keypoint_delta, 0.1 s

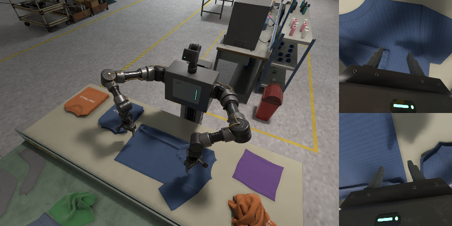R -287 1101 841, 0 100 1, -88 0 47, 64. L 162 1101 562, 0 100 0, -79 0 -62, 65. Base. Camera 2016, 1 72 70, 100 -2 0

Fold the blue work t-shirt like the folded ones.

R482496485489500489511500507 L496497473503500504497499495 B500500500
